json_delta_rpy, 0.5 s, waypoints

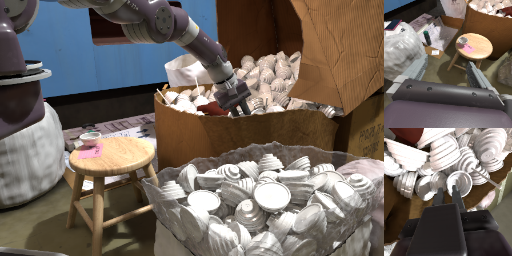R 601 -532 106, 18 -42 -89, 34 -82 46, 22. L 363 225 217, 84 -28 -47, -39 -90 -17, 94. Camera -318 -525 392, 93 16 -32, 16 -99 -2

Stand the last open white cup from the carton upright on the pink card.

{"right": {"position": {"x": 6.2, "y": -11.7, "z": -24.3}, "rotation": {"roll": -0.3, "pitch": -0.3, "yaw": 0.1}}, "left": {"position": {"x": -0.6, "y": 0.3, "z": 0.6}, "rotation": {"roll": 0.0, "pitch": -0.1, "yaw": 0.0}}}
